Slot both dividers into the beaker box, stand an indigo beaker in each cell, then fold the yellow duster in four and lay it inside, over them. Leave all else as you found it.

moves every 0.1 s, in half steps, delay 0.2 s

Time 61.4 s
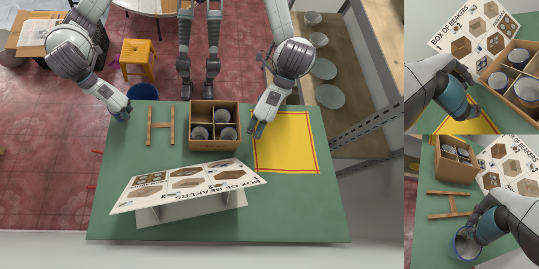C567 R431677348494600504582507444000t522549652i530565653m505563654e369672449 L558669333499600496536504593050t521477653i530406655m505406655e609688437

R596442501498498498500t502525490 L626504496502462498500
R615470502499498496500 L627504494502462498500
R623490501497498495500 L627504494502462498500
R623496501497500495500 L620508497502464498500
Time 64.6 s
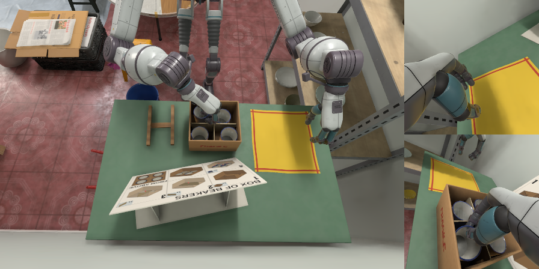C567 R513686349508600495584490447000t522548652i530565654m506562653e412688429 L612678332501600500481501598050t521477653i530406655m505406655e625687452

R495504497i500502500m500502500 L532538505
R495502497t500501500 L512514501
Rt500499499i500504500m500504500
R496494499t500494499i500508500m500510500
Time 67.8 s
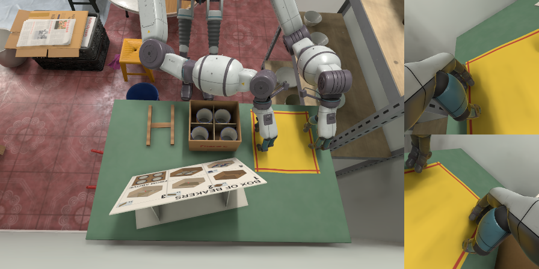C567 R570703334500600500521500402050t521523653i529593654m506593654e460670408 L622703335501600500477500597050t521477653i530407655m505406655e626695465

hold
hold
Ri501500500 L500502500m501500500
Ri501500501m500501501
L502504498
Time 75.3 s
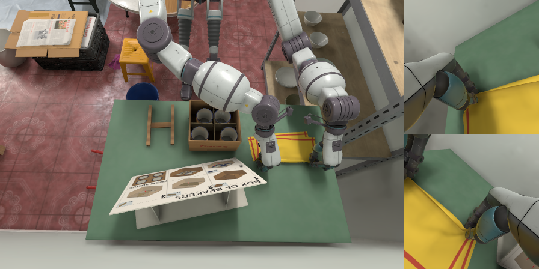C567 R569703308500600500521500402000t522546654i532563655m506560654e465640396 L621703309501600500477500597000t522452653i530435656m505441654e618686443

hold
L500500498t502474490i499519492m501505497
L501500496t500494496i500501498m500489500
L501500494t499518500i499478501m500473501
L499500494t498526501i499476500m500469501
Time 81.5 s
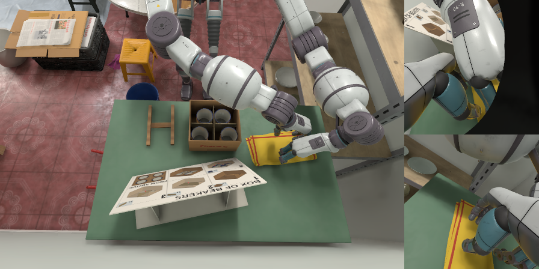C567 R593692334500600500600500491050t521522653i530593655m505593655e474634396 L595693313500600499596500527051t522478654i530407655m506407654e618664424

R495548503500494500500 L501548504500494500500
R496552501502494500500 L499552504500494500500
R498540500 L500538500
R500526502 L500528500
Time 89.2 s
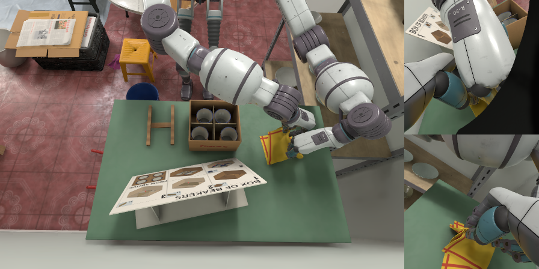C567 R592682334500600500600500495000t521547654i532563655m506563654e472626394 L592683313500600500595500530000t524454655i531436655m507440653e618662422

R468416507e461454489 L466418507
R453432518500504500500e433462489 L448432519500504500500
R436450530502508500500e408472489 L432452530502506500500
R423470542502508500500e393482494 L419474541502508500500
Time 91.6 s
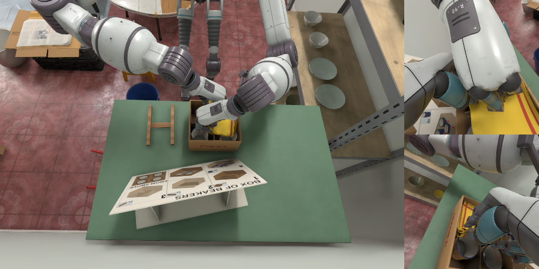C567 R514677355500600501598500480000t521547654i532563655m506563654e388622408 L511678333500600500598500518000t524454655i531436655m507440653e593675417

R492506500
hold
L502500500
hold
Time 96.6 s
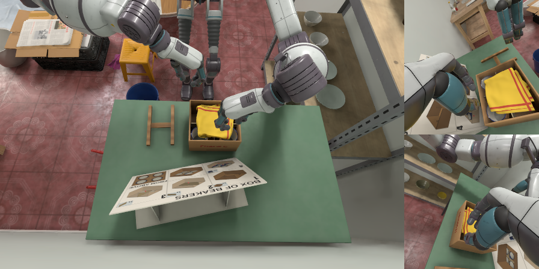C567 R494650367500600500598500480021t522537653i530579655m506578654e369610422 L530651326500600500598500518020t521463653i529422655m506422654e598658409

hold
hold
hold
hold
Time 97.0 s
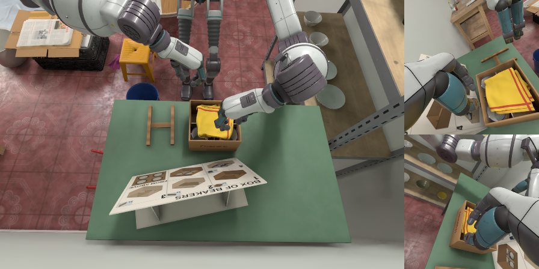C567 R494650367500600500598500480021t522537653i530579655m506578654e369610422 L530651326500600500598500518020t521463653i529422655m506422654e598658409

hold
hold
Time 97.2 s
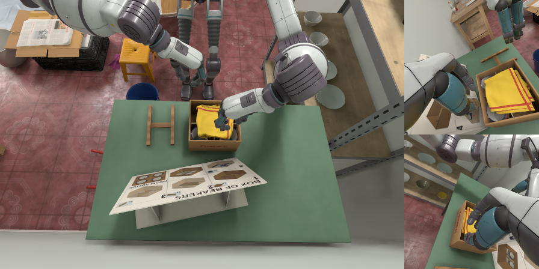C567 R494650367500600500598500480021t522537653i530579655m506578654e368610422 L530651326500600500598500518020t521463653i529422655m506422654e598658409

hold
hold
hold
hold
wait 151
done
